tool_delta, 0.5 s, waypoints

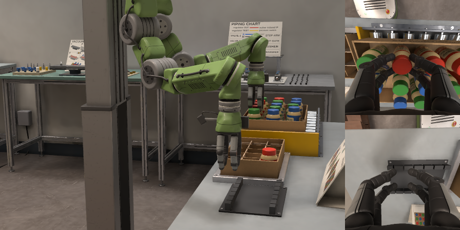R 153 412 1434, 0 100 -1, 26 1 97, 24, tips 19 -20 146, 18 20 146, -18 20 146, -18 -20 147. L 335 375 2125, 1 100 0, 26 0 96, 28, tips 19 21 146, 18 -23 146, -18 -24 146, -18 22 146. Base. Camera 474, 0 19 98, 100 1 0

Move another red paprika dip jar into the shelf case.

R500500500500500500501t500500500i500500500m500500500r500500499 L500501500500500500481t500486495i500521492m500519493r500480493 B500500500
